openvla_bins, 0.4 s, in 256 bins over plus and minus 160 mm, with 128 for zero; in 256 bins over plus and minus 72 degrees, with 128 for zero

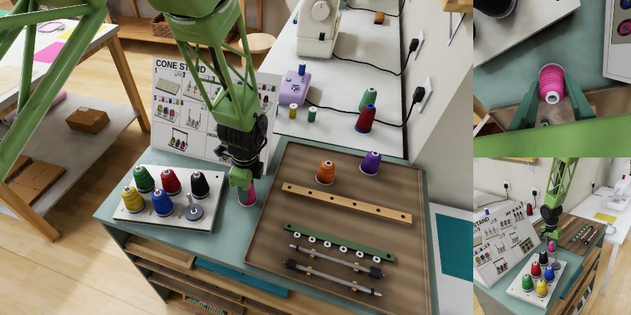R 28 100 797, 6 68 73, 35 -70 62, 43. Camera 683, -6 -68 -73

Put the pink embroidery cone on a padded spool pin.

127 111 110 128 128 128 86
